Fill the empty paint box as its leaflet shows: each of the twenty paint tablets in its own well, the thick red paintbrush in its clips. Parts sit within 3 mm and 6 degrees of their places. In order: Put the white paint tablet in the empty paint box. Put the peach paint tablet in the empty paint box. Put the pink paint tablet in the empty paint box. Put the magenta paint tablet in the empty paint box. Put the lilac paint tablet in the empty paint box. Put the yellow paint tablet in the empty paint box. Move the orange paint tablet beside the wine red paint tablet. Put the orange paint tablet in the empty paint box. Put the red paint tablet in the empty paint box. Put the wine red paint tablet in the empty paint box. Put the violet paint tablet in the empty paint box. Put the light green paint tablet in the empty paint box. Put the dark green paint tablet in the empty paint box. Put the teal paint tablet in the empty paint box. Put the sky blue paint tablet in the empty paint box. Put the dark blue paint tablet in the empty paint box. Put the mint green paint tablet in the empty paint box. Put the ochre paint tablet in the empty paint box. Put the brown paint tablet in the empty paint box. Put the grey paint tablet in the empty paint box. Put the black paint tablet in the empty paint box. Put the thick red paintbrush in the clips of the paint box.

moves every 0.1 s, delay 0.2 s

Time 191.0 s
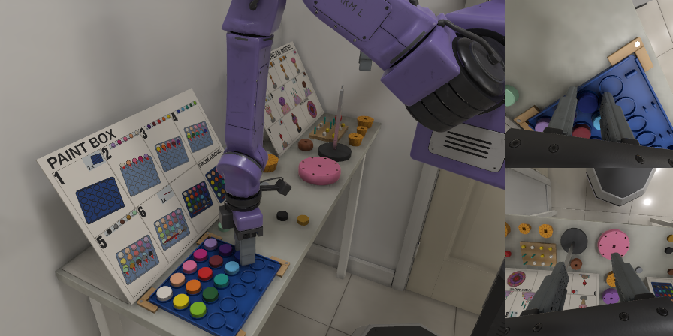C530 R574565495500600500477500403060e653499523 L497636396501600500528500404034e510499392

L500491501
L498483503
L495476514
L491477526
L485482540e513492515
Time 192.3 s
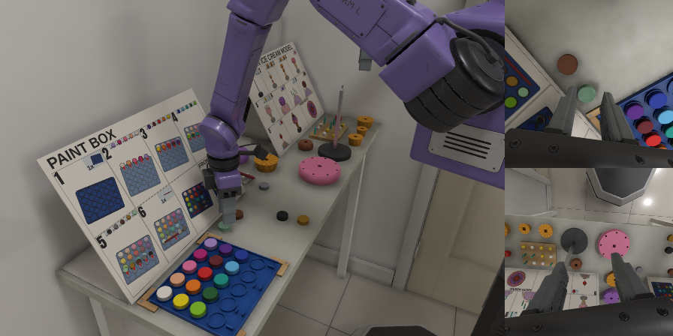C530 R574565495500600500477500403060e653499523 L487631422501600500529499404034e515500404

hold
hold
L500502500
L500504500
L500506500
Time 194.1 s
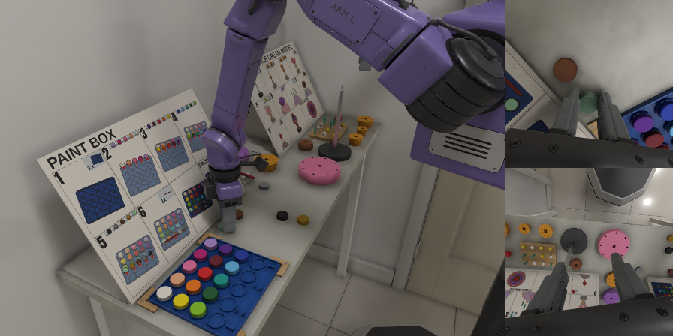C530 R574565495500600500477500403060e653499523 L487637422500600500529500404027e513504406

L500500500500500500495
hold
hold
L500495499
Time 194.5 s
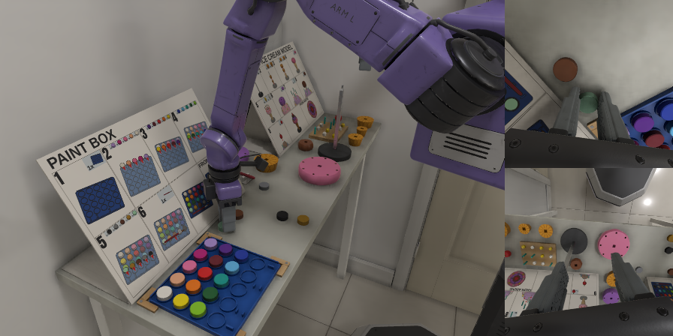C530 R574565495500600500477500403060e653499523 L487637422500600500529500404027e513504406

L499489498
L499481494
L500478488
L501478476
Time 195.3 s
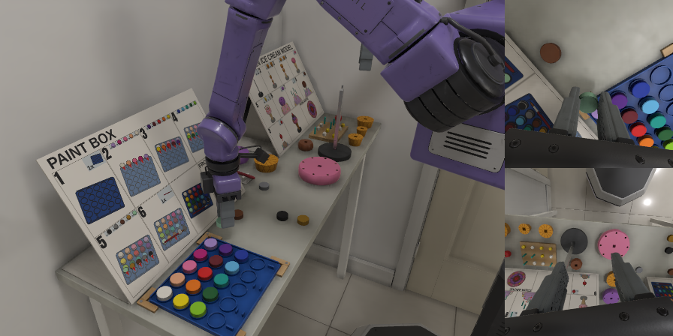C530 R574565495500600500477500403060e653500523 L487627412500600500528500404027e515496398

L499497444
L499498443
L500499443
L500500444
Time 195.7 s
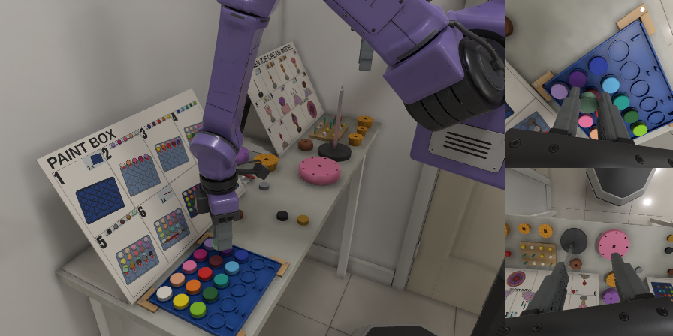C530 R574565495500600500477500403060e653500523 L486626393500600501529501404027e513492385

L501501446
L502503450
L503506455
L502510463
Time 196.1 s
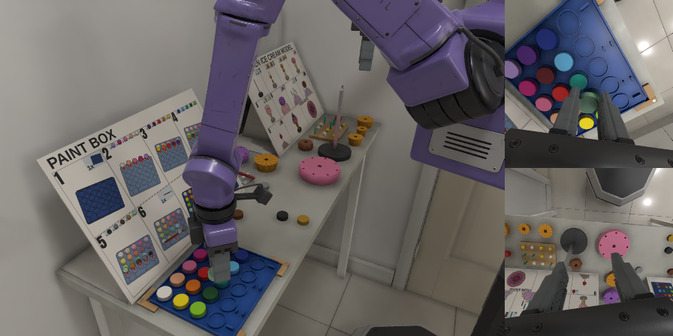C530 R574565495500600500477500403060e653500523 L486626372500600501529501404027e513491370

L502514471
L501516482
L501516492
L500510498
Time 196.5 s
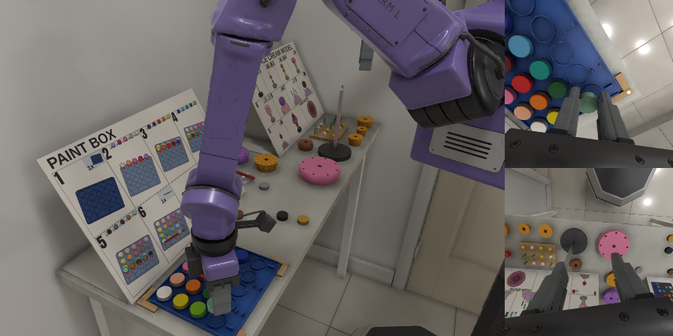C530 R574565494500600500477500403060e653500523 L487630359500600500529500404027e512494359

hold
hold
L500500500
hold
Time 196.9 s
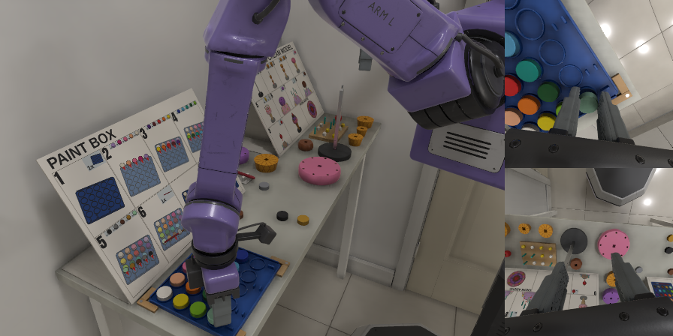C530 R574565495500600500477500403060e653500523 L487634358500600500529500404027e509498358

hold
L500501501
L500502502
L500503502
L500504501
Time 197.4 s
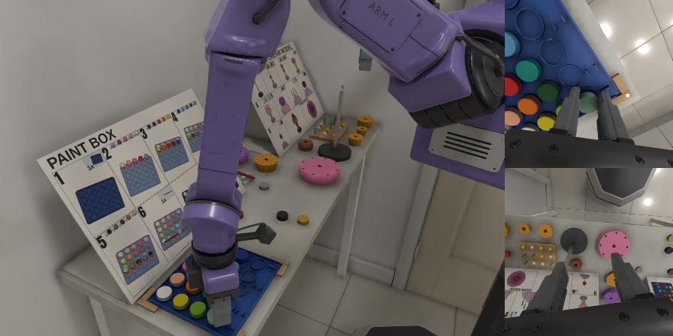C530 R574565495500600500477500403060e653499523 L487634358500600500529500404027e509498358

L500505500
L500505500
L500504501
L500503501
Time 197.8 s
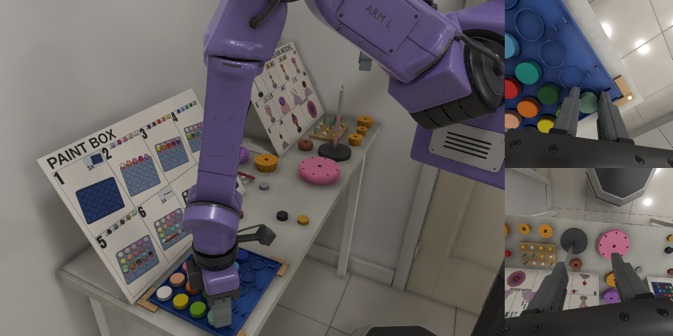C530 R574565495500600500477500403060e653499523 L487635359500600500529500404027e508499359

hold
L500501501
L500501501501500500500
hold
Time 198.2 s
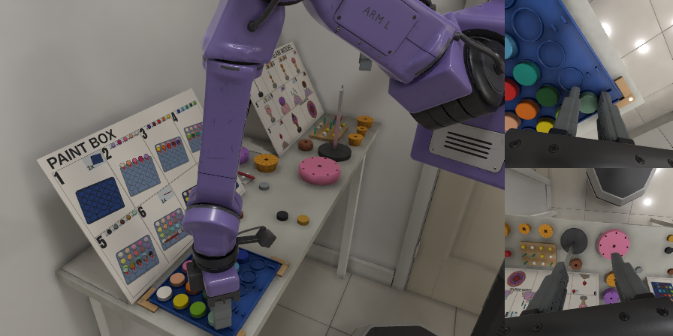C530 R575565495500600500477500403060e653499523 L487636359500600500528500404027e508500359

hold
L500501500500500500515
L500501501500500500507
hold
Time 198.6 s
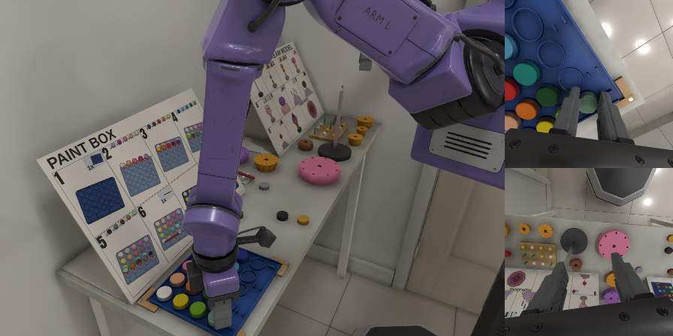C530 R574565494500600500477500403060e653500523 L487636359500600500528500404027e508500359

hold
L500501500
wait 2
L500496501
L501491502
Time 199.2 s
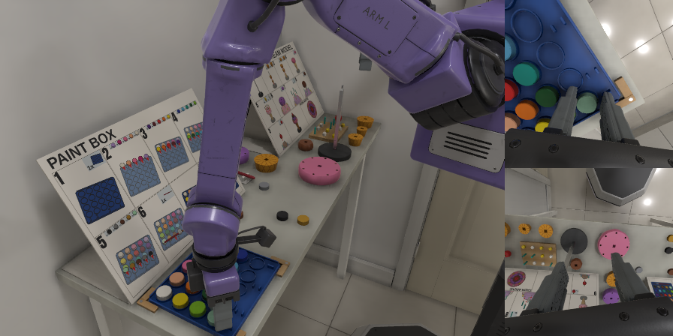C530 R574565495500600500477500403060e653500523 L487636359500600500528500404034e508500359

L505484507
L510482513
L515484522
L518489529
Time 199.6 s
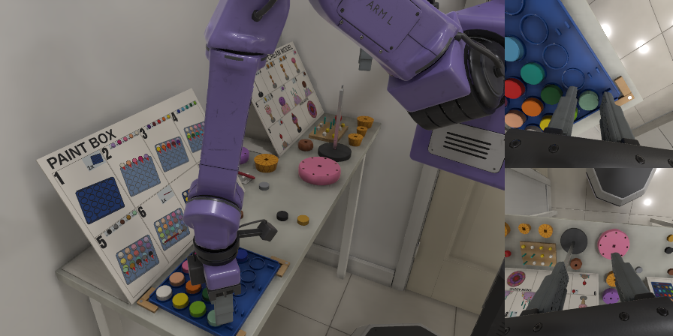C530 R574565494500600500477500403060e653500523 L488632360500600500528500404034e509497360

L522493535
L525495538
L528496541
L528497543
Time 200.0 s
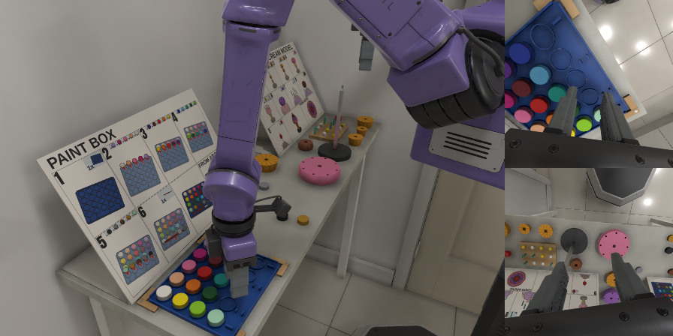C530 R574565495500600500477500403060e653499523 L495628371500600500529500404034e512492368

L530499545
L532500547
L533500547
L533500547
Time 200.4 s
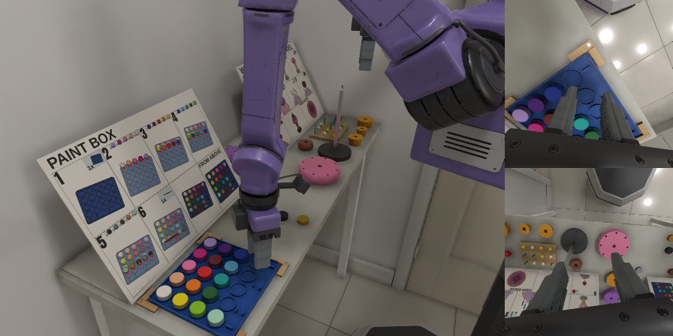C530 R574565495500600500477500403060e653499523 L506627387500600500528500404034e515489383

L531500546
L531500545
L528501544
L526502542
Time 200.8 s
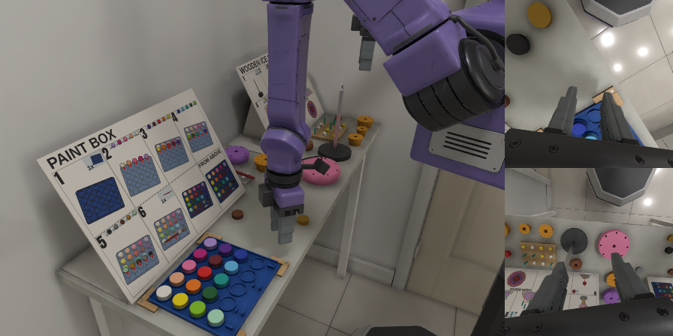C530 R574565495500600500477500403060e653499523 L518628404500600499528499404034e522489400

L524504539
L522505536
L519506531
L515508525
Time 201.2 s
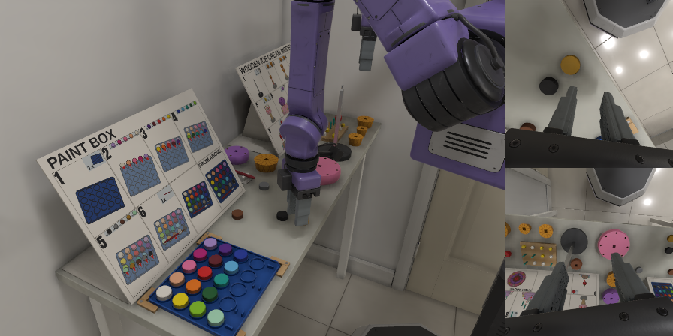C530 R574565495500600500477500403060e653499523 L527629418500600499528499404034e532490412

L510511516
L506512509
L502508504
L501503501501500500500
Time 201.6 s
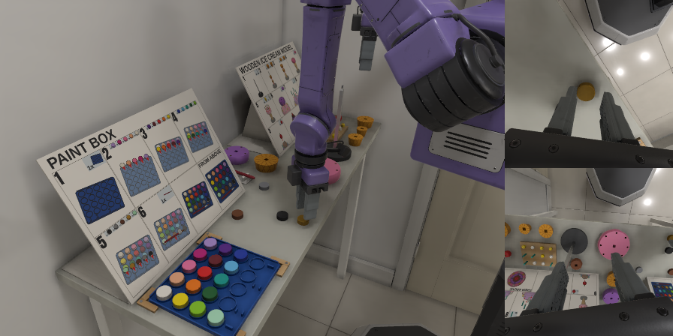C530 R575565495500600500477500403060e653499523 L533632427500600500528500404034e537493420

L500500500
hold
hold
L500502500
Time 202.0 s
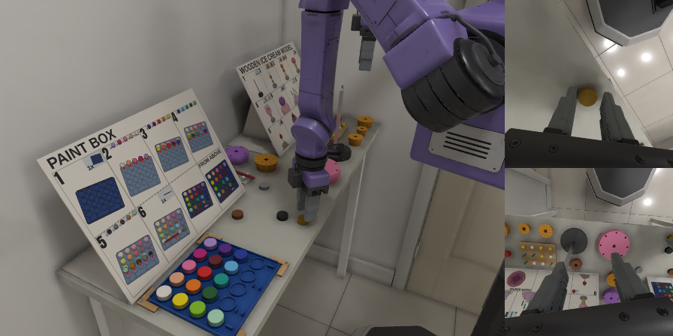C530 R574565495500600500477500403060e653499523 L533633427500600500529500404034e536495421

L500504500
L500507500
L500507500
L500507500
L499505500
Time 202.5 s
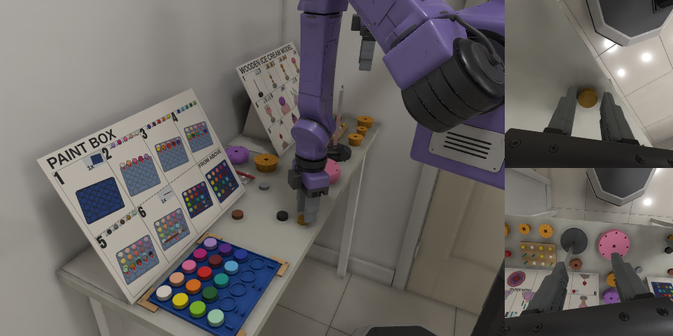C530 R574565495500600500477500403060e653499523 L533635427500600500528500404034e536496422

hold
L499502499
L500501499
L500500500500500500495
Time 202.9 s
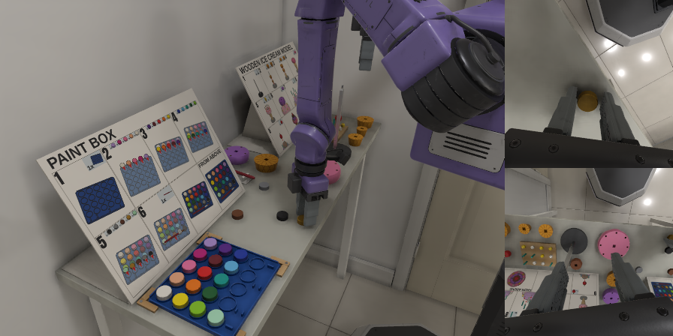C530 R574565495500600500477500403060e653499523 L533637427500600500528500404034e534498423

hold
L500500500500500500495
hold
hold
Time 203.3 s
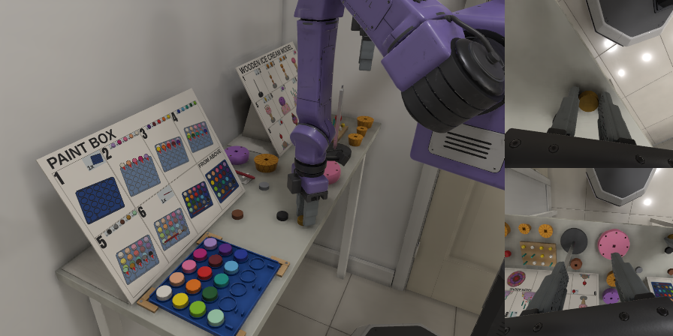C530 R574565495500600500477500403060e653499523 L533637427500600500528500404029e534498423

hold
L500500500500500500495
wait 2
L500495500
L499489498
L496482494
L492479489
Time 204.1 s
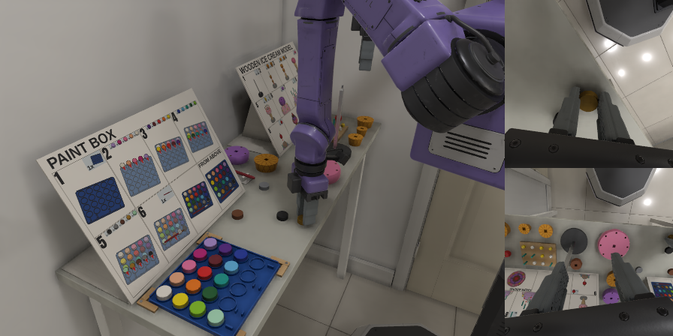C530 R574565495500600500477500403060e653500523 L533636427500600501528501404027e534498423

L486481481
L481486473
L476492466
L474495461
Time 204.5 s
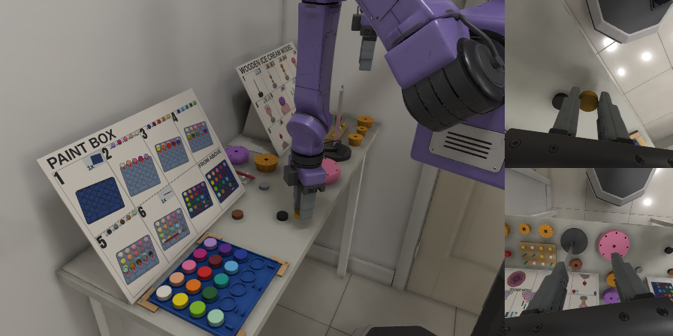C530 R575565495500600500477500403060e653500523 L529629423500600501528501404027e535491417

L472498456
L472499453
L469499452
L467499453
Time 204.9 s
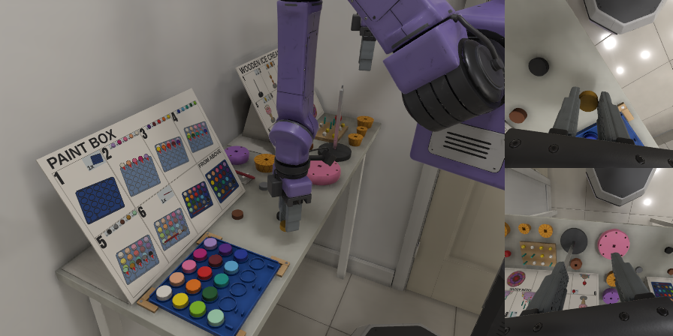C530 R574565495500600500477500403060e653500523 L520627408501600501528501404027e526489405

L466500453
L467501453
L469502454
L471503456
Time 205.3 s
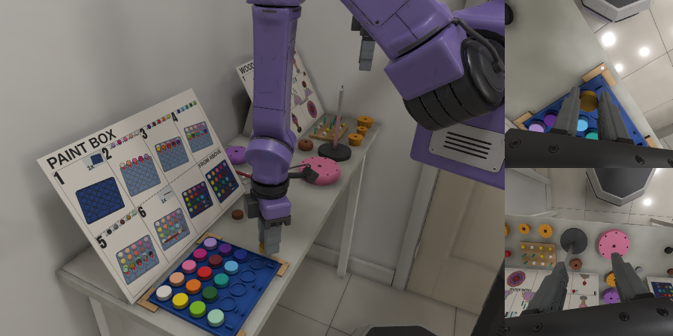C530 R574565495500600500477500403060e653500523 L508627391501600501528501404027e517489389

L472504460
L474505464e493508468
L478507470
L483511476
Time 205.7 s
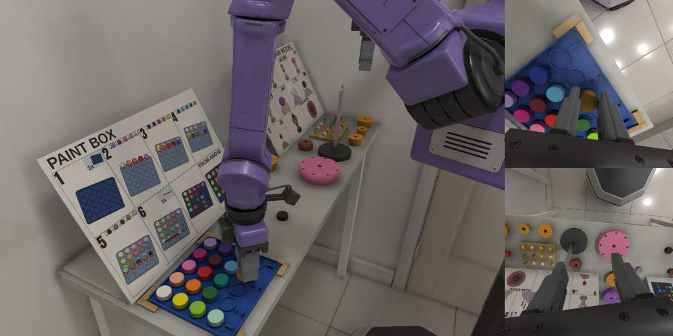C530 R574565494500600500477500403060e653500523 L498628375500600501528501404027e513491374

L489513485
L494513493
L498508498
hold
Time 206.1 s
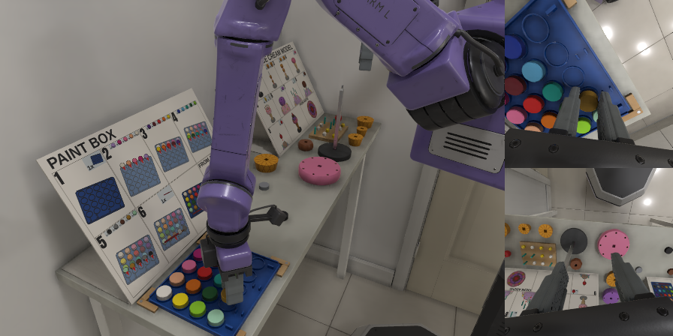C530 R574565494500600500477500403060e653500523 L492632367500600501528501404027e510495365

hold
hold
L500500500
hold
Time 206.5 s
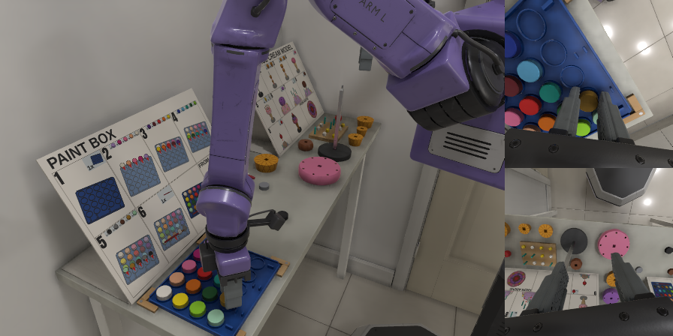C530 R574565495500600500477500403060e653500523 L492634367500600501528501404027e509497365

hold
L500501501
L500502500
L499504500
L499505499
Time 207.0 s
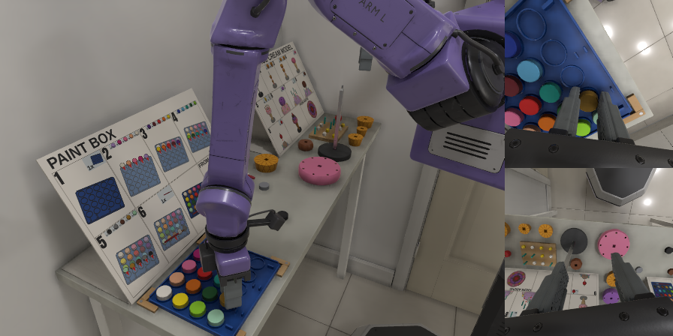C530 R574565495500600500477500403060e653500523 L491634367500600501528501404027e509497365

L499505499
L499504499
hold
L500501500
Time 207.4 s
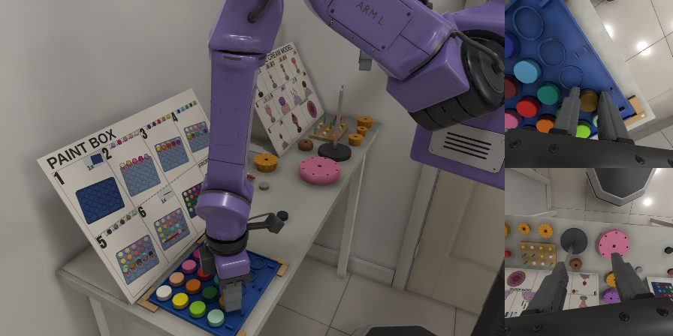C530 R574565495500600500477500403060e653500523 L491636367500600501528500404027e508499365

L501500500
hold
hold
hold
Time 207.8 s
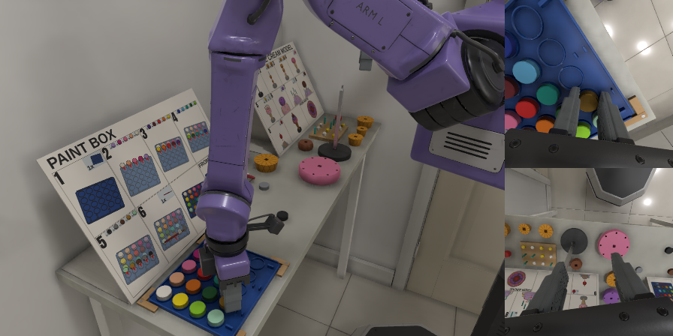C530 R574565495500600500477500403060e653500523 L491636367500600500528500404027e507499366

L500500500500500500515
L500500500500500500507
hold
hold
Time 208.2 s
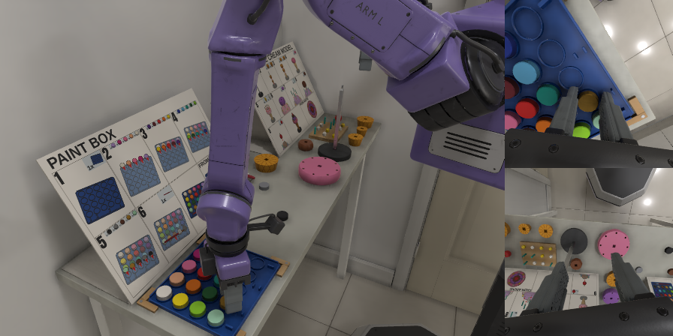C530 R574565495500600500477500403060e653500523 L491636367500600501528500404042e507499366

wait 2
L500494501
L500488503
L500483509
L501482516
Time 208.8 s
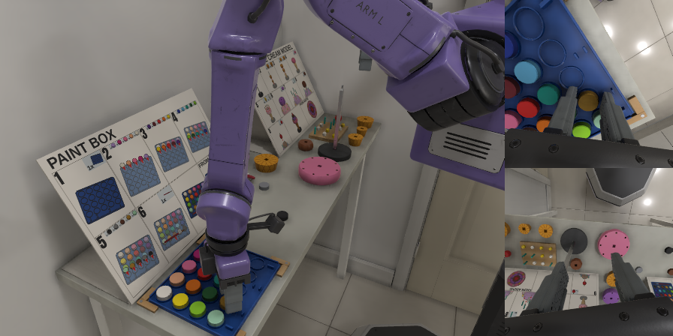C530 R574565495500600500477500403060e653500523 L491635367500600501528500404034e508498366

L502485528
L502489538
L501494546
L499495550
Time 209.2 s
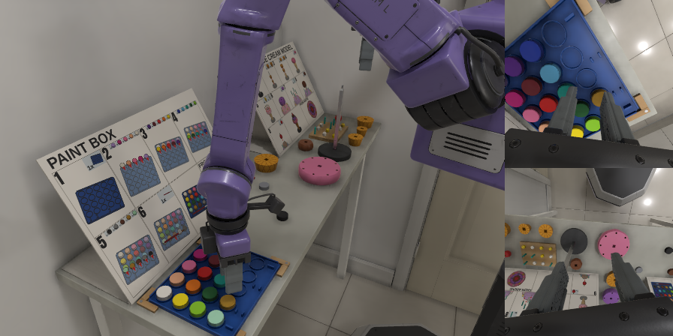C530 R574565494500600500477500403060e653500523 L492629374500600501528501404034e511493369

L500496553
L502497554
L504499554
L503500554
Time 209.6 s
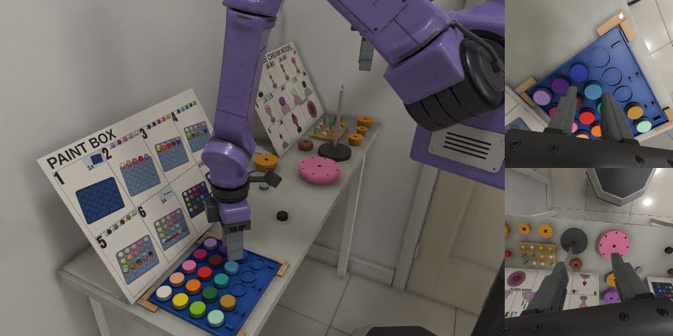C530 R574565495500600500477500403060e653500523 L492627392500600500528500404034e514492383

L503500553
L502501552e508507529
L502503549
L502505546
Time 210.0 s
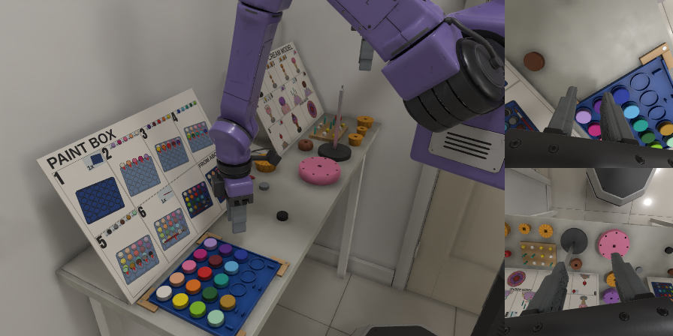C530 R574565495500600500477500403060e653500523 L493627412500600500528500404034e517493397

L501508539
L501510532
L501512521
L502513511
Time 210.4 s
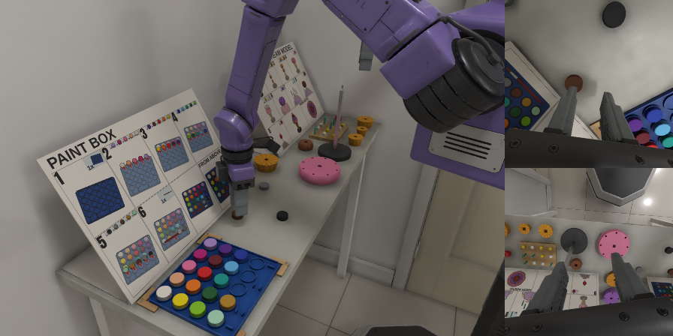C530 R574565495500600500477500403060e653500523 L493629428500600500528500404034e520497408

L501510504
hold
hold
hold
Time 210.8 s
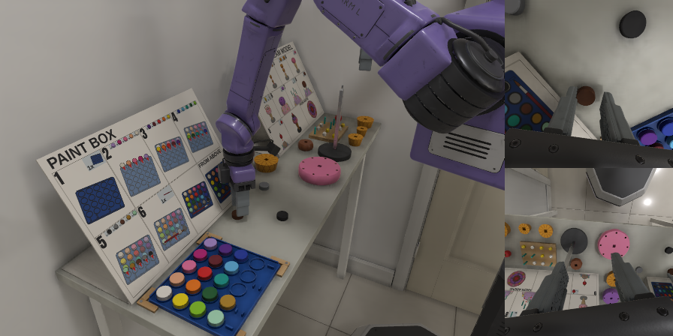C530 R574565495500600500477500403060e653500523 L494634432500600500528500404034e520501412

L500501501
L500503502
L500505501
L500506501
L501507500
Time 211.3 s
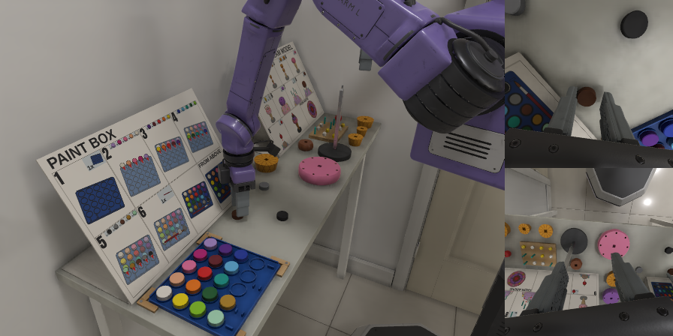C530 R574565495500600500477500403060e653500523 L494634433500600500528500404034e519502412

L501506500
L501504500
L500502501
hold
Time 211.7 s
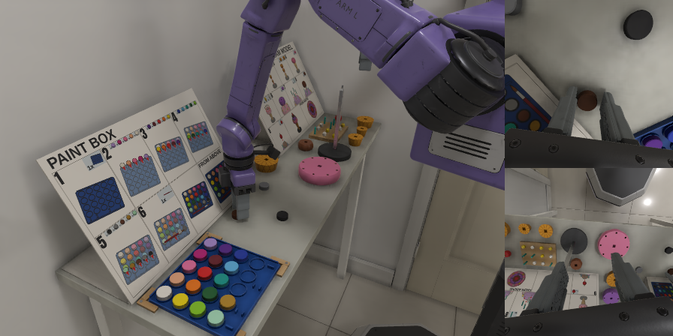C530 R574565495500600500477500403060e653500523 L494636433500600500528500404034e519504413

hold
hold
L500500500500500500495
hold
L500500500500500500495
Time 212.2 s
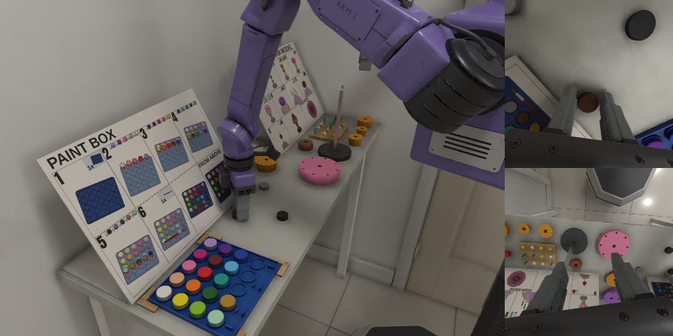C530 R574565495500600500477500403060e653500523 L494637433500600500528500404034e518504413

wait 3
L500500500500500500495
hold
hold
L500500500500500500515
L500500500500500500504
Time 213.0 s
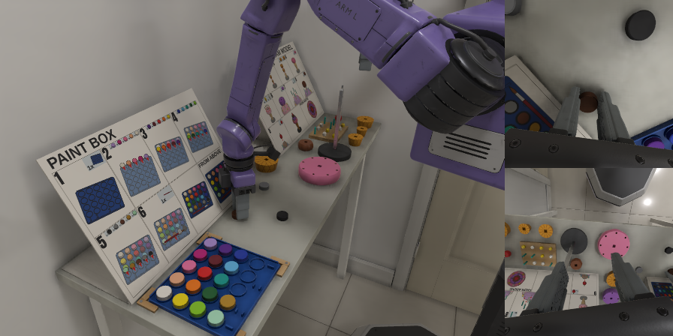C530 R574565495500600500477500403060e653500523 L494637433500600500528500404027e519504413

L500500500500500500495
hold
L500501500500500500495
hold
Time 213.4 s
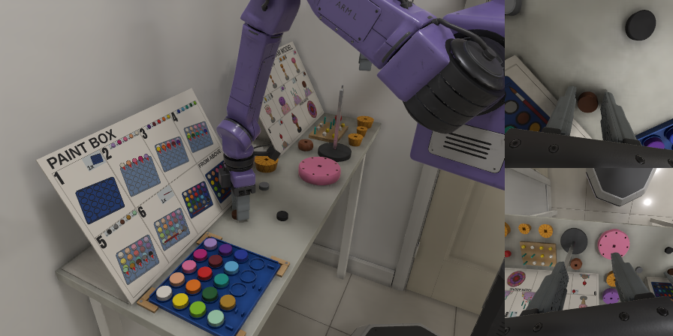C530 R574565495500600500477500403060e653500523 L494637433500600500528500404036e518504414

L500501500500500500495
hold
L500501500500500500495
hold
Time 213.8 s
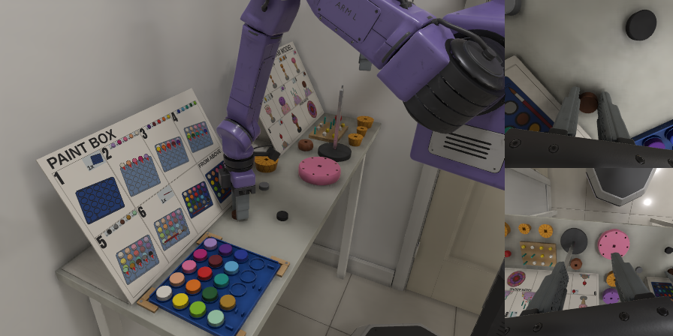C530 R574565495500600500477500403060e653500523 L494637433500600500528500404027e518504414

L500501500500500500495
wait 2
L500495500
L499488499
L499480492
L500477482
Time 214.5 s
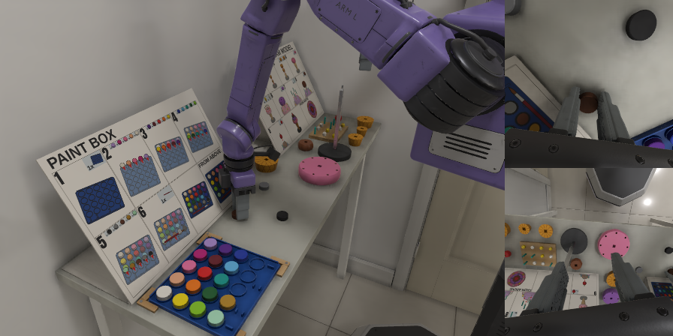C530 R574565495500600500477500403060e653500523 L494637433500600500528500404027e519504414

L502479469
L504483459
L504489451
L503493446
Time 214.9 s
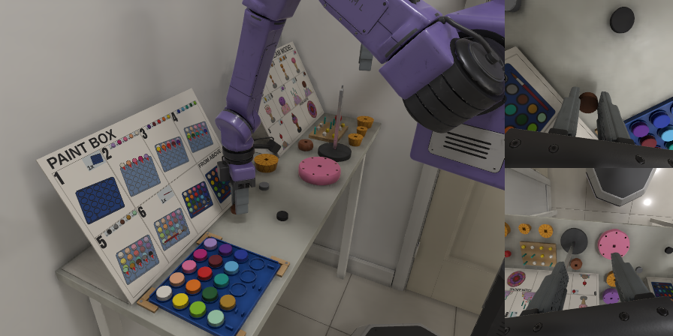C530 R574565495500600500477500403060e653500523 L494629428500600501528501404027e520497408

L501497444
L500500444
L500501445
L502501446
